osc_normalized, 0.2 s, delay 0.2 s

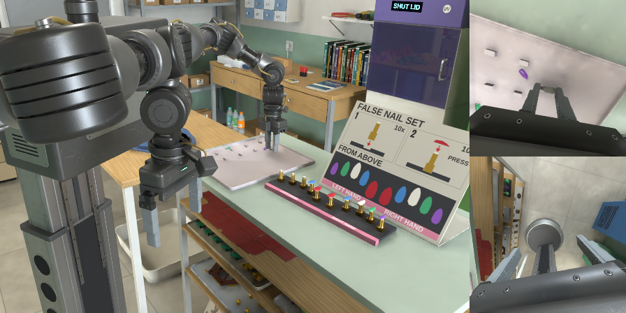R 362 -135 1097, 0 0 -100, 0 -100 0, 110. L 156 728 884, 0 0 -100, 93 -38 0, 30. Base. Camera 754 -617 1489, -45 80 -40, 87 49 -1

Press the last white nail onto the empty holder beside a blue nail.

[0.000, 0.000, 0.000, 0.000, 0.000, 0.000, -1.00, 0.204, -0.232, 0.080, -0.002, 0.006, -0.360, 0.56, 0.000, 0.000, 0.000]
